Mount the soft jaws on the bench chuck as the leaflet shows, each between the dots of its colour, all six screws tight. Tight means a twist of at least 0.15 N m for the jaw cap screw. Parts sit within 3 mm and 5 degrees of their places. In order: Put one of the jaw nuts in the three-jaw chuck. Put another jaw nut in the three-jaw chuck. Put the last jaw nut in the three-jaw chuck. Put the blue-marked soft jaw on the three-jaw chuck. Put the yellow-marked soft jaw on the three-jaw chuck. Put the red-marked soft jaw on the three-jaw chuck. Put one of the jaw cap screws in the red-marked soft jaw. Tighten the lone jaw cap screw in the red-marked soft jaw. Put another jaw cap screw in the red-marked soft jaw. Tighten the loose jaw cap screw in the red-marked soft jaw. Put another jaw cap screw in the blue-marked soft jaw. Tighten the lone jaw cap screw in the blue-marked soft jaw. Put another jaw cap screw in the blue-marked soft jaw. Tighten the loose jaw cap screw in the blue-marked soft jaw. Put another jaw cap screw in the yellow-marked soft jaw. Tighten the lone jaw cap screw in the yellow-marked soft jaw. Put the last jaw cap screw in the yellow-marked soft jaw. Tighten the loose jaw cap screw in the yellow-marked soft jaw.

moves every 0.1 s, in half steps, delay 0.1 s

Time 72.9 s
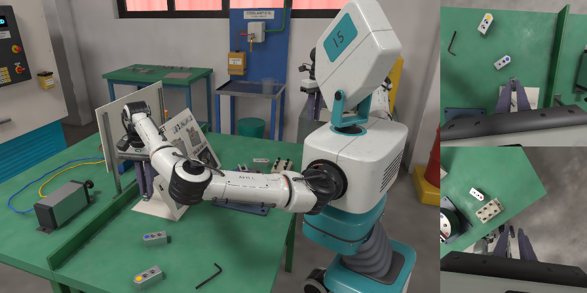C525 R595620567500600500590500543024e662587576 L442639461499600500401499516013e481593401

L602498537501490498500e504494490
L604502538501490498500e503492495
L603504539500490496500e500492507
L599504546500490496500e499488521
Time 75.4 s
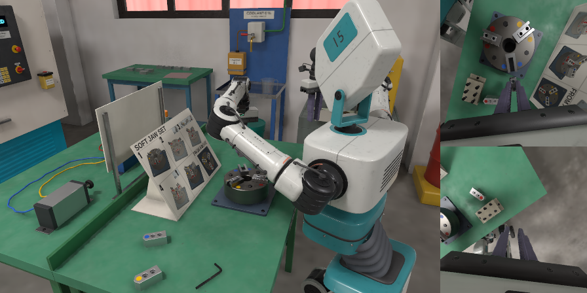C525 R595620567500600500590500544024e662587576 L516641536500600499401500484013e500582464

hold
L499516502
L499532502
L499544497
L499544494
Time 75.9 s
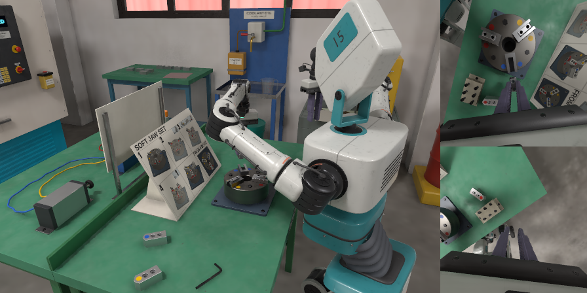C525 R595620567500600500590500543024e662587576 L516644536500600499401500484013e499584464

L501530491
L501512487
L502502485
L502500485
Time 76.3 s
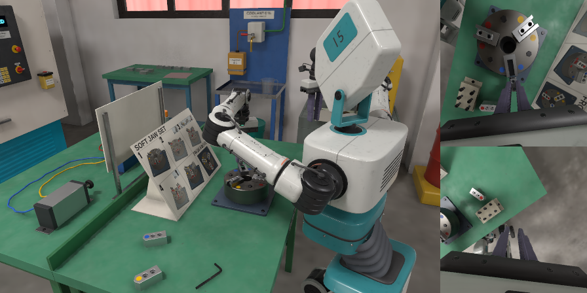C525 R595620567500600500590500543024e662587576 L516651534500600500401500484013e496586462

hold
hold
hold
L504500483
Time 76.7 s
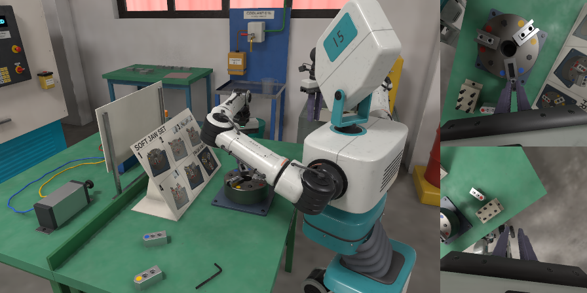C525 R595620567500600500590500543024e662587576 L517651532500600500401500484013e495586461

L504500467e485490471
L505498458e482488465
L506498457e482492465
L504500467
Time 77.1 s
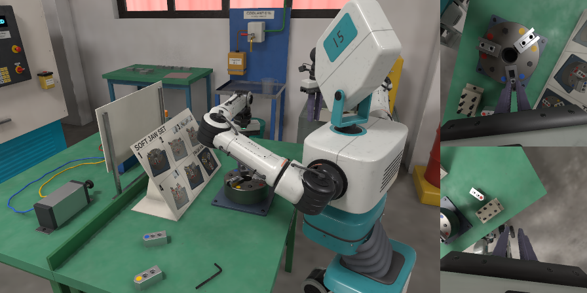C525 R595620567500600500590500544024e662587576 L518651527500600500401500484013e493585456

L504500479
L502498489
hold
hold
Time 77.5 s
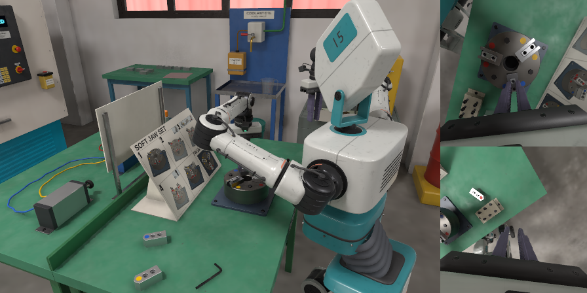C525 R595620568500600500590500543024e662587576 L518651522500600501401500484013e491584452

L501498498500500500500
hold
hold
hold
L500500500500500500500
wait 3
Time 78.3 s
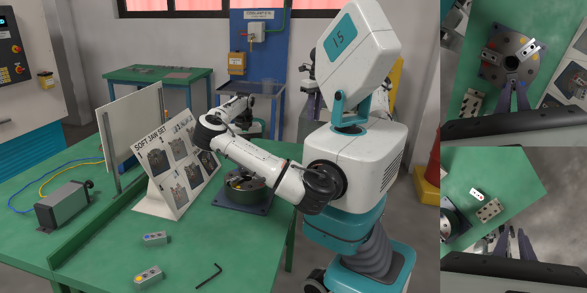C525 R595620567500600500590500544024e662587576 L518651522500600501401500484013e490584451

L500498500500500500514
L500500500500500500511
hold
hold
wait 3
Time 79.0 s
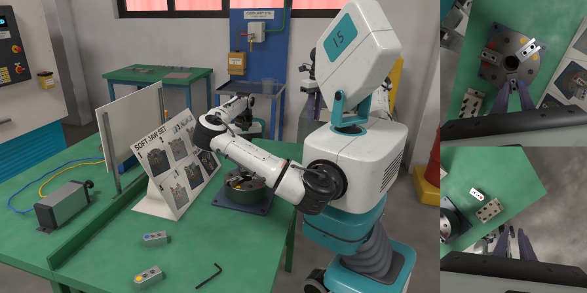C525 R595620567500600500590500543024e662587576 L518651522500600501401500484024e490584452

hold
L499482494497500501500
L494466487497502501528
L472464466498512499500
L447474442500522500500
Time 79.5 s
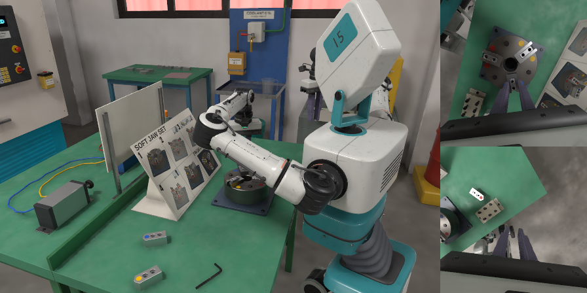C525 R595620567500600500590500543024e662587576 L517646520500600500401500486024e491583451

L432482428500530500500e466504419
L426492422500538500500e468510413
L423498420498542499500e472518411
L423502420497546501500
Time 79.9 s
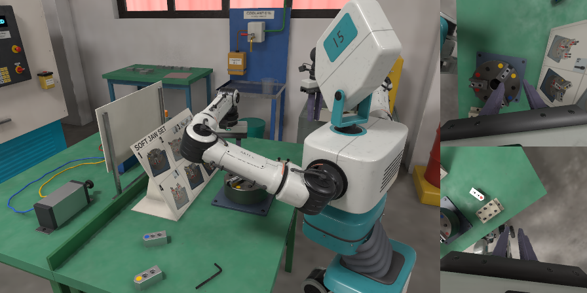C525 R595620567500600500590500544024e662587576 L502643504500600501401500511052e484584434

L423506420499548502500
L425510421500550500500
L425516421497552501500
L425518421499552502500e501524425
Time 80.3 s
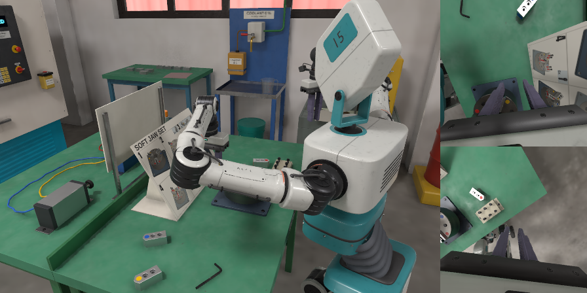C525 R595620567500600500590500543024e662587576 L486644486501600501411500546052e480591415

L425520421499552502500e506520423
L425520421499552502500
L426524422498550499500
L425524424500548500500
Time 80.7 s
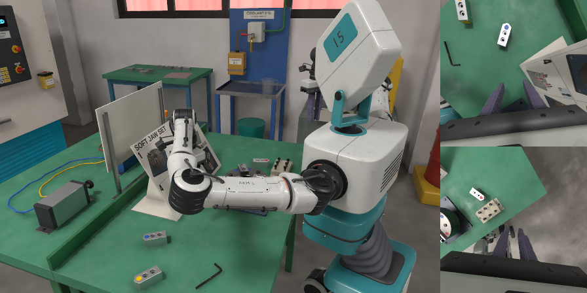C525 R595620567500600500590500543024e662587576 L467650467501600500439500579052e481598395

L426526422499544502500
L428526423499542502500
L432526428499536502500
L440524438499528502500
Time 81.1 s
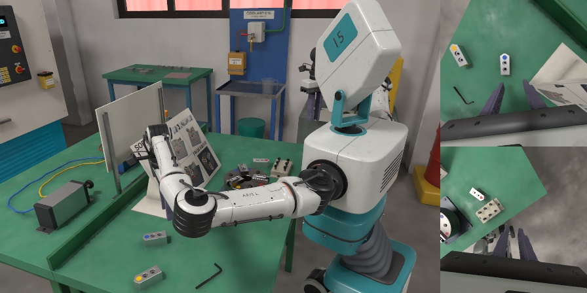C525 R595620567500600500590500543024e662587576 L452655450501600500466500594052e484603384

L457518456499518502500
L472510473
L487504487499502502500
hold
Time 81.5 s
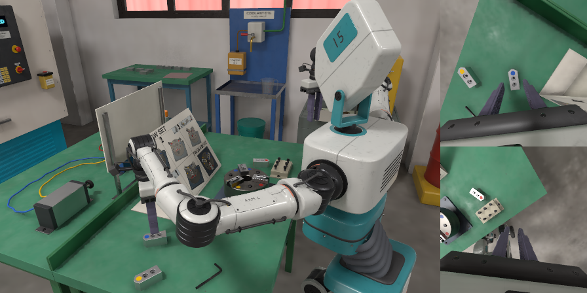C525 R595620567500600500590500543024e662587576 L445658443500600500474500597052e486605382

hold
hold
L500500500
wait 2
L499516502e502498497
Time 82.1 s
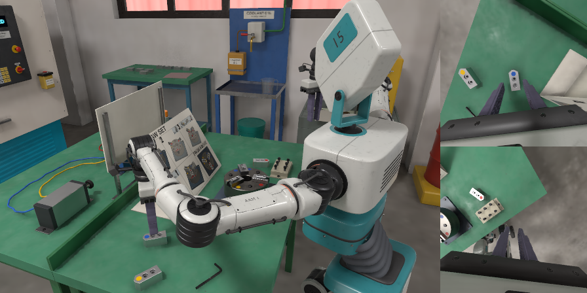C525 R595620567500600500590500543024e662587576 L445658443500600499474501597052e486605382

L498534503e502500497
L499546502
L501552503
L499542502
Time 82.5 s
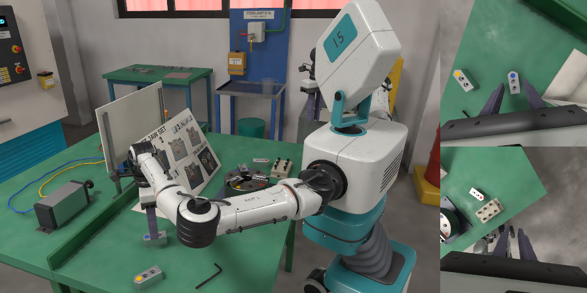C525 R595620567500600500590500543024e661587576 L445666443500600499474501597052e486606381

L500528500
L500514500
hold
hold
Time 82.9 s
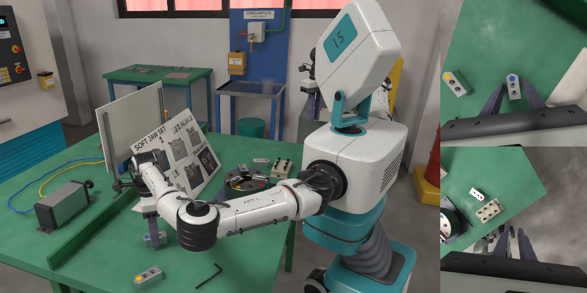C525 R595620567500600500590500543024e661587576 L445671444500600499474501597052e486607381

L500498500502500501460
L500498500502500501460
L500500500500500500460
L500500500
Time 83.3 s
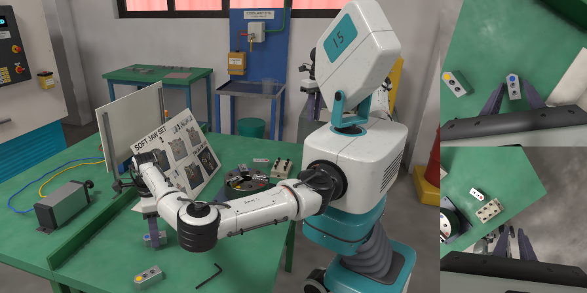C525 R595620567500600500590500544024e661587576 L445671444500600500474500597052e486607381

hold
L500500500500500500465
hold
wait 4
L502482501
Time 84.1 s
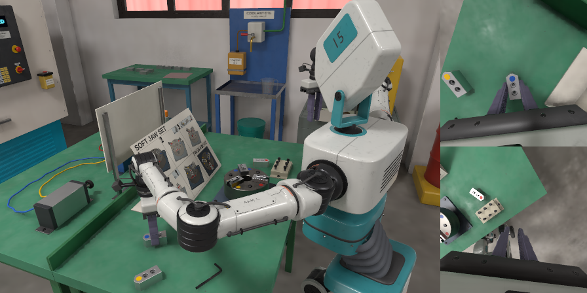C525 R595620567500600500590500543024e661587576 L445671444500600500474500597031e486607381

L507464507500498500500
L527450529500488500500
L549442550500476500500
L562442563500468500500
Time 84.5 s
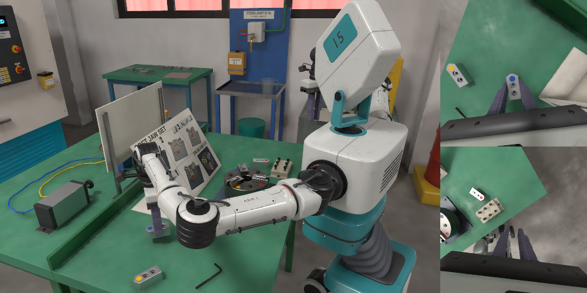C525 R595620567500600500590500543024e661587576 L449663448500600500468500595031e485606382

L569448570500464500500e486472541
L571452574501458498500e485466550
L571454574499454497500
L573460575501452498500
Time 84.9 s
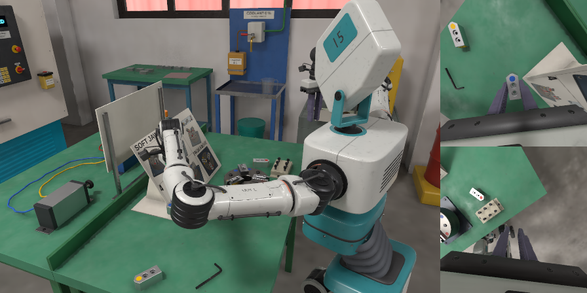C525 R595620567500600500590500544024e661587576 L464652463499600500442500581031e482600391

L577468577501450498500
L578472578501450498500
L578476578500448500500e498466574
L577478580500448500500e503462578
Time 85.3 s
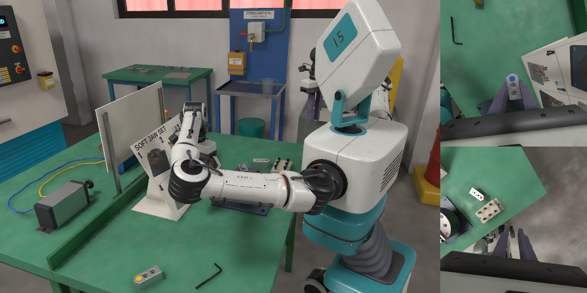C525 R595620567500600500590500543024e662587576 L480645480500600500416500555031e480594405

L577482580501448498500e508466581
L577486580501450498500e513470584
L577490580501454498500e519472586
L579492581502456501500
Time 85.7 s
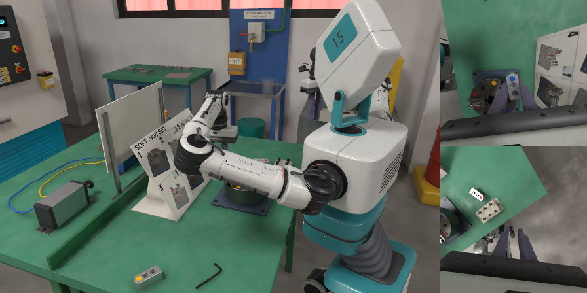C525 R595620567500600500590500543024e661587576 L497641498500600499402500519031e481586424

L577494580502458501500
L571496574503464499500
L563496564501472498500
L548498547501484498500e528486549
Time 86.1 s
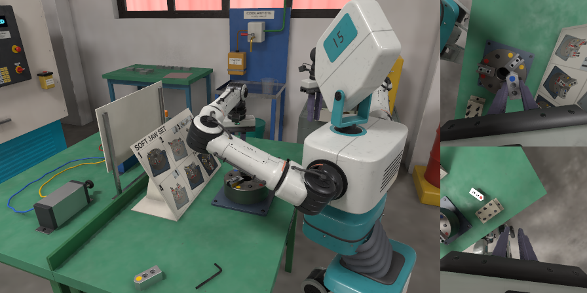C525 R595620567500600500590500543024e661587576 L513640515500600499400500490031e488582443

L530500531503492499500
L512498515
hold
L500500500500500500500
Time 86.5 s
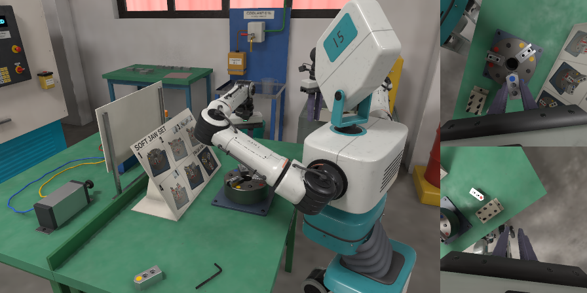C525 R595620567500600500590500544024e662587576 L519640521500600500401500484031e492580451

hold
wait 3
L498514499
L498526499
L498528499
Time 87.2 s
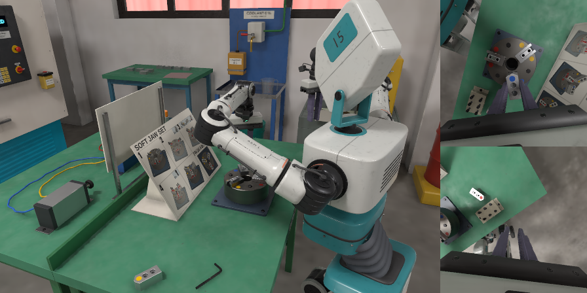C525 R595620567500600500590500543024e662587576 L519641521500600500401500484031e492580451

L500522500
L502518501
L500514500
hold
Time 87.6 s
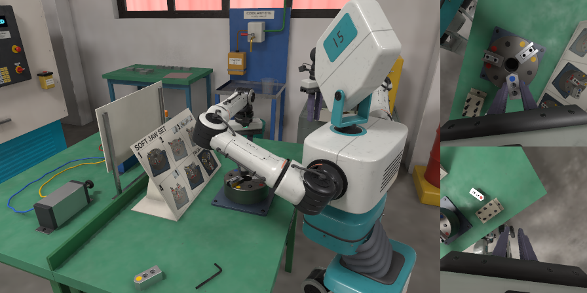C525 R595620567500600500590500543024e662587576 L519647521500600500401500484031e491583451

hold
hold
L500502500500500500515
L500502500500500500511
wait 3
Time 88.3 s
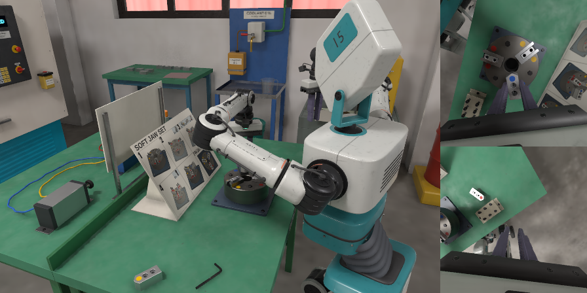C525 R595620567500600500590500543024e662587576 L518648521500600500401500484044e490584451

hold
hold
hold
L500482500
L498464496500498500510
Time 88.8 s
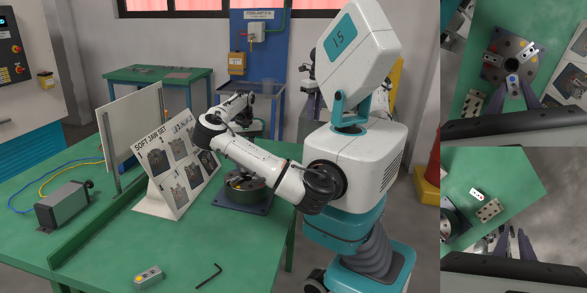C525 R595620567500600500590500543024e662587576 L518648521500600500401500484042e490584451

L486456474500492500500
L468460449500484500500e485478445
L454472428500474500500e476484423
L448484415498466499500e472496411
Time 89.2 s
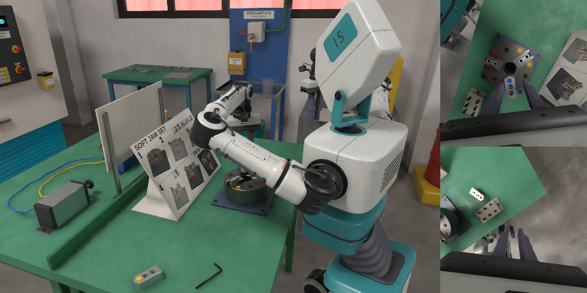C525 R595620567500600500590500543024e662587576 L515640515500600500402500478052e489580445

L444492410498460499500e475502406
L442498409498456499500e480508402
L442500409498454499500e487510402
L442502409497452501500
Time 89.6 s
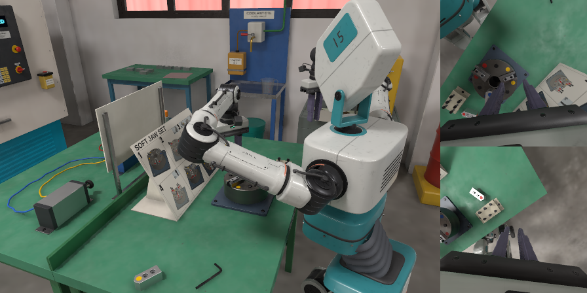C525 R595620567500600500590500544024e662587576 L503637496500600501413501451052e484580423

L444506410499448502500
L444510410499446502500
L444512410498446499500
L444514410498446499500
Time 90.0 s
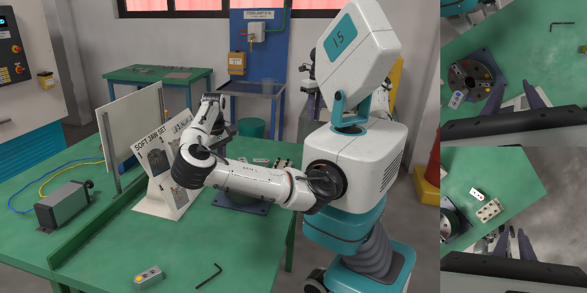C525 R595620567500600500590500543024e662587576 L491639476500600501438501421052e483585402

L443516411497444501500
L444518410497444501500e522534424
L444522410497446501500e526534429
L444522412499446502500
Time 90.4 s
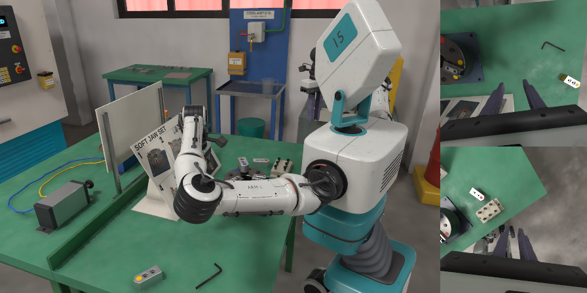C525 R595620567500600500590500544024e662587576 L479642456500600500476500403052e487593383

L444524412499446502500
L444524412500448500500
L444526412498452499500
L444528412497454501500
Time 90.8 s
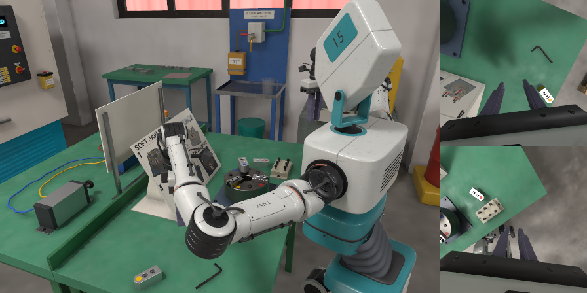C525 R595620567500600500590500543024e662587576 L467648436500600501517501401052e494603370

L444530412499456502500
L446528413499460502500
L449526420499466502500
L456524432499474502500
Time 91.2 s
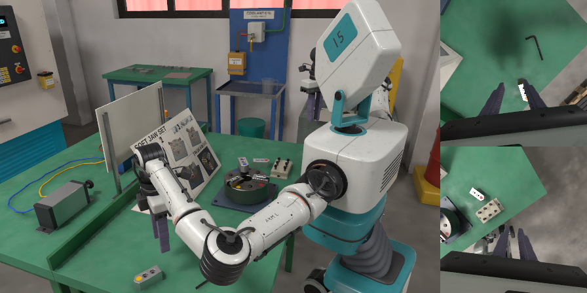C525 R595620567500600500590500543024e662587576 L453655415501600501551500414052e501611361

L467516451499484502500
L479510470497492501500
L490504486
L497502498499500502500
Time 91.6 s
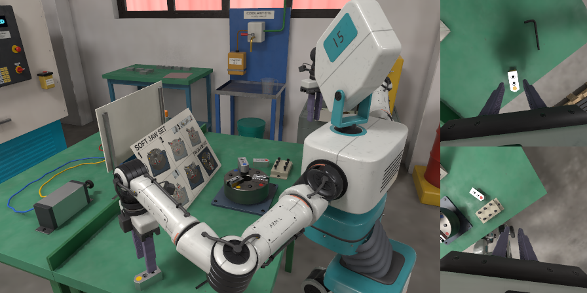C525 R595620567500600500590500543024e662587576 L448658405501600500560500420052e503612359

hold
hold
hold
L500516500
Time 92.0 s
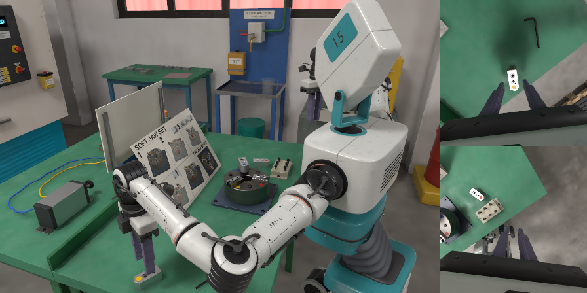C525 R595620567500600500590500543024e662587576 L447658405500600500560500420052e503612359

L499534502
L499548502500502500500
L499552502
L500542500
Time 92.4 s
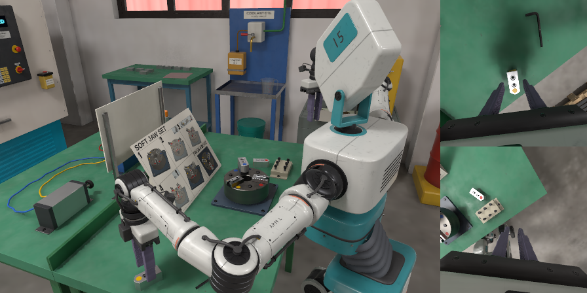C525 R595620567500600500590500544024e662587576 L447666405500600500560500420052e503613359

L500526500
L500512500
hold
hold
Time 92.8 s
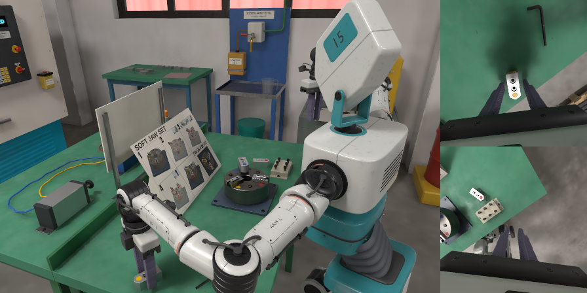C525 R595620567500600500590500543024e662587576 L447671405500600500560500420052e504614358

L502500501500500500460
L502500501500500500460
L500500500500500500460
L500500500500500500460
L500500500500500500469
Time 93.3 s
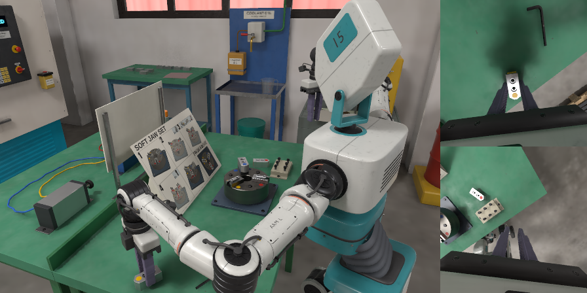C525 R595620567500600500590500543024e662587576 L447671405500600500560500420031e504614358

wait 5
L501482503
L507466512500504500500
L522454536500522500500
L541450559500542500500
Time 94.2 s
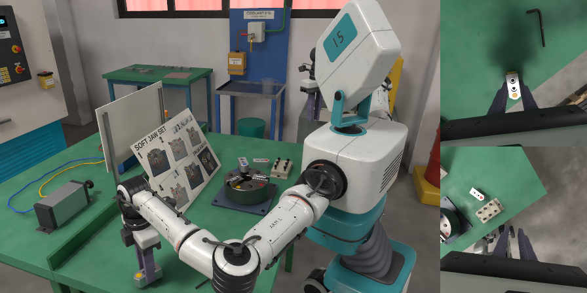C525 R595620567500600500590500543024e662587576 L448668406500600500559500419031e504613358

L552454575500560500500
L558460584501570498500
L561464586499578497500
L560466588501584498500
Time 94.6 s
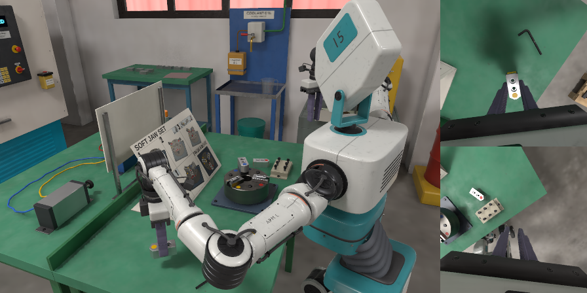C525 R595620567500600500590500543024e662587576 L460657424500600500514500401031e498609364

L560466588501588498500
L560466588501592498500e465462551
L560468588500594500500e466456557
L560466588500596500500
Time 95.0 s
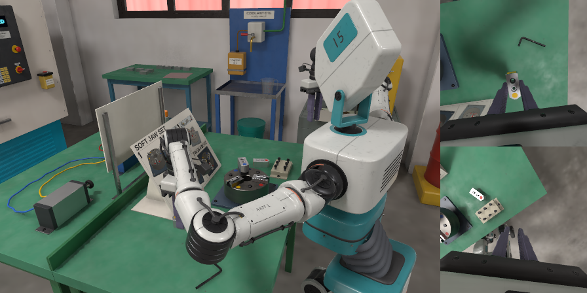C525 R595620567500600500590500544024e662587576 L471650441500600500456500410031e492603372

L560468588501598498500
L560468588501598498500
L560468588501596498500e478458583
L560466588501594498500e484458589
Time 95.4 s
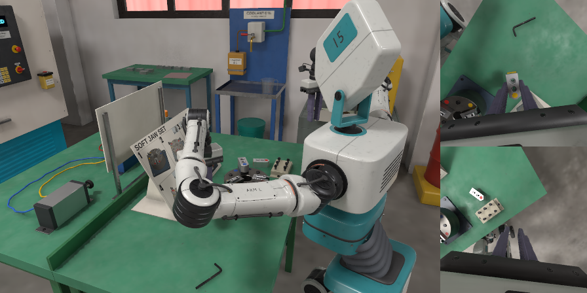C525 R595620567500600500590500543024e662587576 L484643460500600499407500464031e485594388

L559466590503590499500e488464594
L562470589502586501500e493468597
L562476589502580501500e500472600
L560482588501574498500e506480599
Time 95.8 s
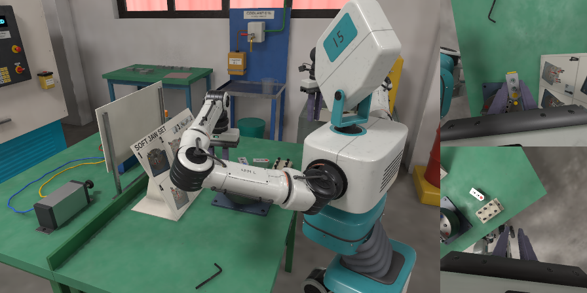C525 R595620567500600500590500544024e662587576 L497636480500600499405500532031e482586409

L555500580501564498500e509492591
L547518568503552499500e508502574
L528528542502532501500
L510528518502516501500
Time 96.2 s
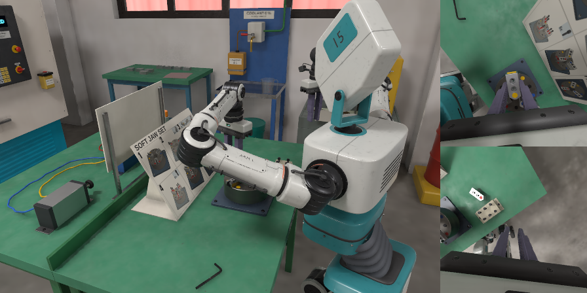C525 R595620567500600500590500543024e662587576 L509636498500600499432500573031e483583429

L501518503
L498506499501500498500
hold
hold
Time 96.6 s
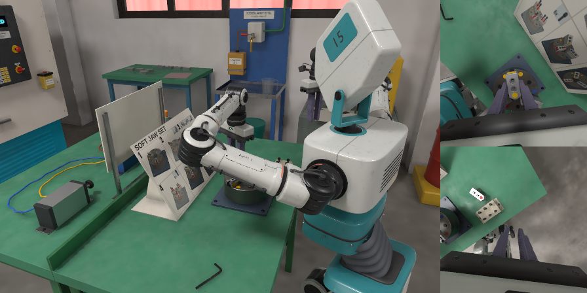C525 R595620567500600500590500544024e662587576 L511640500500600500437500578031e483585431

hold
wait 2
L501512498
L501526498
L498530499
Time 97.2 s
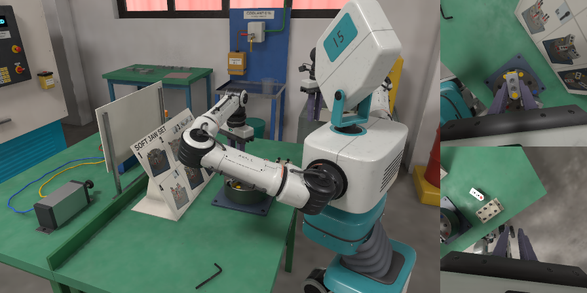C525 R595620567500600500590500543024e662587576 L511643500500600500437500578031e482587431

L499522502
L500516500
L500514500
hold
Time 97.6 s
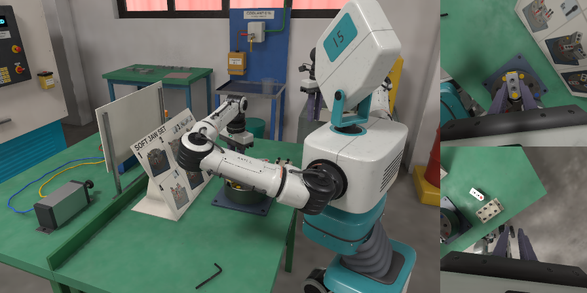C525 R595620567500600500590500543024e662587576 L510648500500600500437500578031e481589431

hold
L500502500500500500515
L500502500500500500511
hold
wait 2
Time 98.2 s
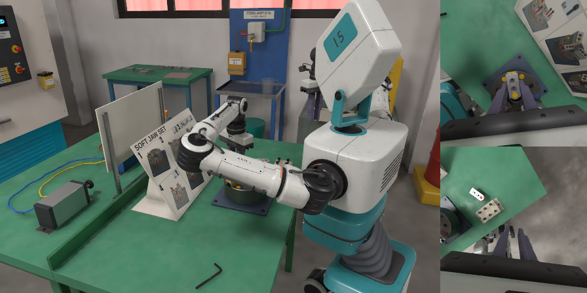C525 R595620567500600500590500543024e662587576 L510648500500600500437500578041e481589431

hold
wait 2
R488508500500496500528 L500480500
R471516501500490500500 L498462496500500500508
R452528500500480500500 L480452475
